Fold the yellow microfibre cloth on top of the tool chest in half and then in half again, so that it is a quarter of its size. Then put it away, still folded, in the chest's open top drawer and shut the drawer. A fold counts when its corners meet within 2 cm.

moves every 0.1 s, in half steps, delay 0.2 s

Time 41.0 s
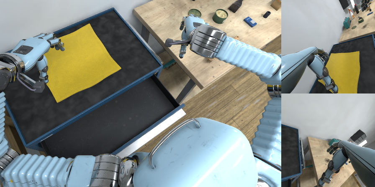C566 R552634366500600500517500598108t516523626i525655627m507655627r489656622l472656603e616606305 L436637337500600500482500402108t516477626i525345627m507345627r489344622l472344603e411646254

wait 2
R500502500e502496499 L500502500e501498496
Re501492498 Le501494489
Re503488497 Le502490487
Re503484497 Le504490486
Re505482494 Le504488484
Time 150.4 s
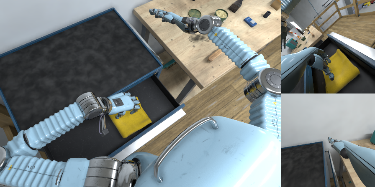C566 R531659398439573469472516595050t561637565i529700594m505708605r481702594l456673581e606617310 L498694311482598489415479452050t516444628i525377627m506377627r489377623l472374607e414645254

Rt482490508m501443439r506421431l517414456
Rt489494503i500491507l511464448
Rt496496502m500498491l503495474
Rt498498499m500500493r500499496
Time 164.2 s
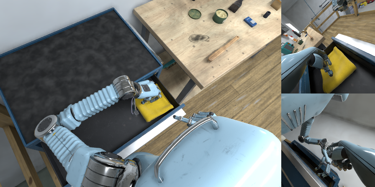C566 R561677296437571532435429528000t534619586i532666627m506563569r491558563l479558557e660632231 L525698328480598491413478457025t516432626i524390627m507390627r489389623l472387606e437666284

Rt486424531i495494500m500576551r497568560l498538561
Rt486440512i497494500m501579526r499591538l492588544
Rt491462499r500573508l492591509
Rt495480496m501522496l498552488
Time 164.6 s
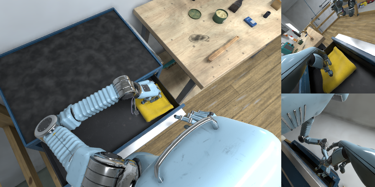C566 R561677296437571532435429528051t526564628i526659628m506603625r489582614l480562597e660632231 L525698329480598491413478457025t516432626i524390627m507390627r489389623l472387606e437666284

Rm500508498r500511497l500519488
Rr500503499l500507494
Rt499500501i500496500m500496500r500497500l499504497 L499498498
Rt500518502i500488500m500488500r500489500l499490499 L498484499e501500502
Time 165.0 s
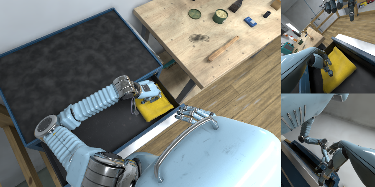C566 R561677296437571532435429528108t517524627i525655628m507654627r489655623l473648609e660632231 L525698329480598491413478457025t516432626i524390627m507390627r489389623l472387606e437666284

Rt500520501i500489499m500488500r500488500 L495464497
R500506500i500490499m500488500r500489500l500491498 L489442493
R502514499t500505499i500489500m500488500r500489500l500491498 L478426488
R501524498i500488500m500488500r500488500l500489499 L463424482502498493500
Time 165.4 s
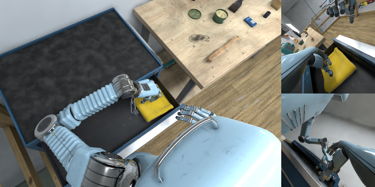C566 R561677296437571532435429529090t516538629i525644628m506645627r489645623l473641608e660632231 L524694328480598491413479456025t516432626i524390627m507390627r489389623l472387606e437665285

R501534498i500488500m500488500r500488500l500489500 L451432475506494486500
R501546496t500503498i500488500m500488500r500488500l500488500 L448446474507494488500e449478436
R504560493498500499500t500507500i500488500m500488500r500488500l500488500 L456460478505496490500e459480441
R506564494t500512500i500488500m500488500r500488500l500488500 L467474487504496493500e441420449
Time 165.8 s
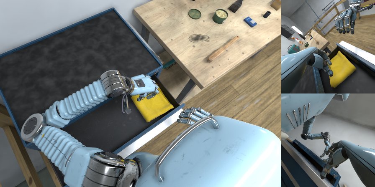C566 R562682296437571532435429528071t516542628i525630627m506630627r489631623l473629606e659636231 L517679325486599494412485454025t516432626i524390627m507390627r489389623l472387606e428657281

R505564494t500512500i500488500m500488500r500488500l500488500 L474482491502498493500e427340460
R503560495t500512499i500488500m500488500r500488500l500488500 L484490495e453364477
R505556494499500498500t500512499i500488500m500488500r500488500l500494500 Le485442492
R505544496t500512499i500489500m500495500r500490500l500495500
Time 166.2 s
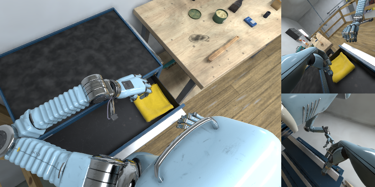C566 R563696295437571532435429529045t516553628i525615627m506614627r489615623l472613606e657644231 L509672321493600498413492451025t516432626i524390627m507390627r489389623l472387606e415639270

R503534497t500510501i500495500m500495500r500495500l500497500 L500500500
R502520499t500511500i500497500m500497500r500497500
R500506500t500506499m500497500
hold
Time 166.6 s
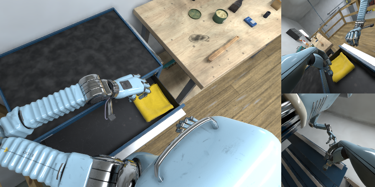C566 R564706294437571532435430529018t516568627i525601627m506604627r489602623l472605606e654651232 L509671321493600497413493451025t516432626i524390627m507390627r489389623l472387606e413631269

Rt500500499
Rt500502500
Rt500504499i499498499m500499499
R497500505t500502500i500499500m500499500
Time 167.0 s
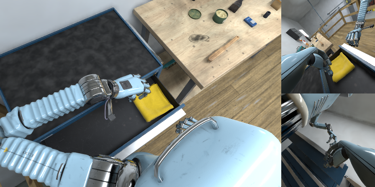C566 R564707294438571532435430529010t517574626i525600627m506601627r489601623l472604606e654651232 L509671321493600497413493451025t516432626i524390627m507390627r489389623l472387606e413631269

R490498516t500503499i500498500m500499500
R481498527t500505498i500497499m500498500
R472500538t500501500i500501500m500501500e489516533
R462500553t500499501m500501500
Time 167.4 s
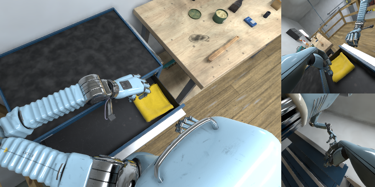C566 R563707295437571532435430529006t517577626i525599627m506600627r489601623l472604606e654652233 L509671321493600497413493451025t516432626i524390627m507390627r489389623l472387606e413631269

R455500566
R451500572r499503500
R449500574e474522571
R451500572r499503501e472518571
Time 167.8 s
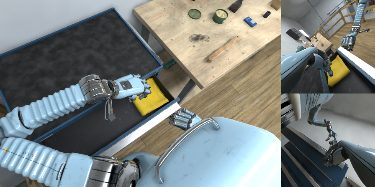C566 R555706306437571532435430529006t516578626i525600627m506600627r489599622l472604606e650657241 L509671321493600497413493451025t516432626i524390627m507390627r489389623l472387606e413631269

R451500572
R452500569
R457500563
R463500555e466506552
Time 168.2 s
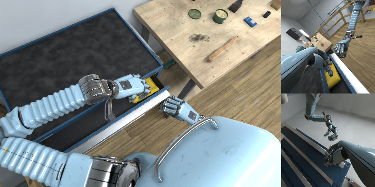C566 R544707321437571531435430529006t517578626i525600627m506600627r488600622l472604606e644662256 L508671321493600497413493451025t516432626i524390627m507390627r489389623l472387606e413631269

R468500547e471498549
R474498539r500502500
R480500531
R484500524
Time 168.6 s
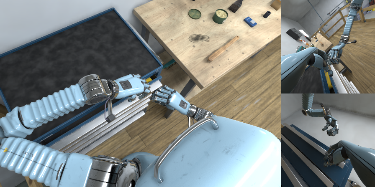C566 R536707333437571531435430529006t517578626i525600627m506600627r488601623l472604606e636664268 L509671321493600497413493451025t516432626i524390627m507390627r489389623l472387606e413631269

R487500519
R491498511r500499500
hold
hold
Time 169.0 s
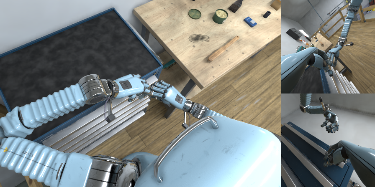C566 R532707339437571531435430529006t517578626i525600627m506600627r488603622l472604606e632664273 L508671321493600497413493451025t516432626i524390627m507390627r489389623l472387606e413631269

hold
R510502484
R523500466t500496500i500506500m500506500r500506500l500505500
R537490445t500492500i500507500m500507500r500507500l500507500
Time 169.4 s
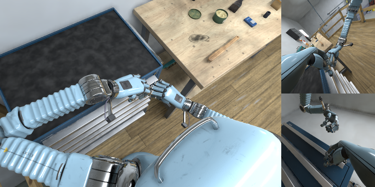C566 R532706339437571532435430529006t517578626i525600627m506600627r488601622l472604606e632665273 L509671321493600497413493451025t516432626i524390627m507390627r489389623l472387606e413631269

R547482433t500494500i500505500m500505500r500505500l500505500
R541480442t499493502i500508500m500507500r500507500l500508500
R529482458t500493500i500506500l500506500
R514488479t499491500
